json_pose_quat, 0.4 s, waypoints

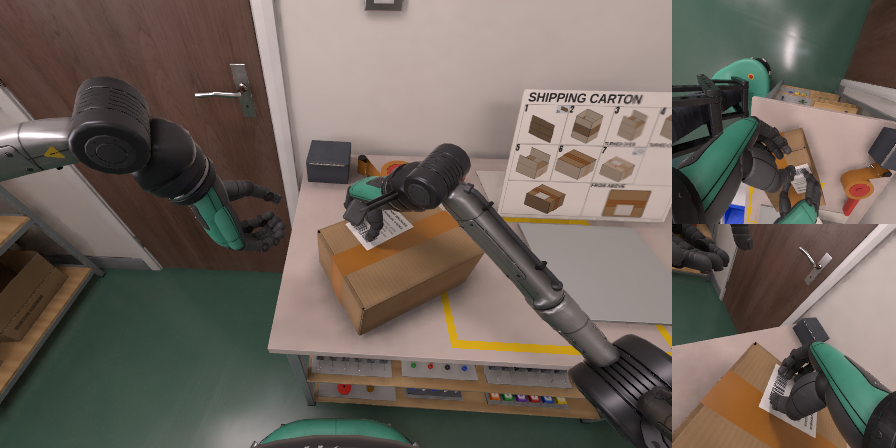R 455 -51 955, 2 1 -100, 86 51 2, 30, tips 15 25 124, 21 69 125, 4 70 125, -13 70 122, -27 72 109. L 407 100 1054, 60 -63 -48, 39 -30 87, 17, tips 15 -31 124, 21 -63 125, 4 -63 125, -12 -64 122, -28 -66 110. Base. Head 0 45. Camera 110 0 1358, 66 0 -75, 0 -100 0
{"right": {"position": [0.455, -0.051, 0.955], "rotation": [0.007, 0.495, 0.869, 0.008], "gripper": 0.030, "thumb": [0.015, 0.025, 0.124], "index": [0.021, 0.069, 0.125], "middle": [0.004, 0.070, 0.125], "ring": [-0.013, 0.070, 0.122], "little": [-0.027, 0.072, 0.109]}, "left": {"position": [0.407, 0.100, 1.054], "rotation": [0.479, 0.787, 0.350, 0.170], "gripper": 0.017, "thumb": [0.015, -0.031, 0.124], "index": [0.021, -0.063, 0.125], "middle": [0.004, -0.063, 0.125], "ring": [-0.012, -0.064, 0.122], "little": [-0.028, -0.066, 0.110]}, "base": [0.000, 0.000, 0.000], "head": [0.000, 0.786]}

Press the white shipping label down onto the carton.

{"right": {"position": [0.467, -0.073, 0.957], "rotation": [0.008, 0.495, 0.869, 0.008], "gripper": 0.031, "thumb": [0.015, 0.024, 0.124], "index": [0.021, 0.070, 0.125]}, "left": {"position": [0.407, 0.099, 1.054], "little": [-0.028, -0.065, 0.109]}}
